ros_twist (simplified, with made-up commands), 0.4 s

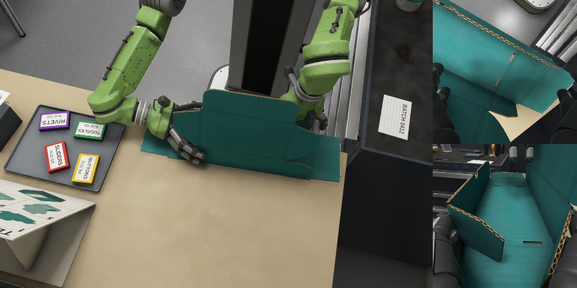R 520 -65 31, -12 96 -26, 99 14 6, 126, tips 19 -67 148, 18 82 141, -18 80 143, -18 -71 147. L 487 129 84, 1 -9 -100, -54 84 -8, 126, tips 19 91 135, 18 -87 139, -18 -87 139, -18 86 139. Base. Camera 965 71 841, -45 -11 -88, -27 96 2

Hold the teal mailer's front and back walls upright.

right_twist: {linear: {x: 0.000, y: 0.001, z: 0.000}, angular: {x: 0.00, y: 0.00, z: 0.00}}
right_gripper: {position: 0.119}
right_thumb: {thumb_x: 0.000, thumb_y: 0.000, thumb_z: 0.000}
right_index: {index_x: 0.000, index_y: 0.003, index_z: 0.000}
right_middle: {middle_x: 0.000, middle_y: 0.000, middle_z: 0.000}
right_ring: {ring_x: 0.000, ring_y: 0.003, ring_z: 0.001}
left_twist: {linear: {x: -0.032, y: 0.162, z: 0.045}, angular: {x: -0.37, y: 0.07, z: 0.57}}
left_gripper: {position: 0.126}
left_thumb: {thumb_x: 0.000, thumb_y: 0.009, thumb_z: -0.007}
left_index: {index_x: 0.000, index_y: -0.020, index_z: -0.012}
left_middle: {middle_x: 0.000, middle_y: -0.021, middle_z: -0.015}
left_ring: {ring_x: 0.000, ring_y: 0.020, ring_z: -0.012}
cmd_vel: {linear: {x: 0.000, y: 0.000}, angular: {z: 0.000}}
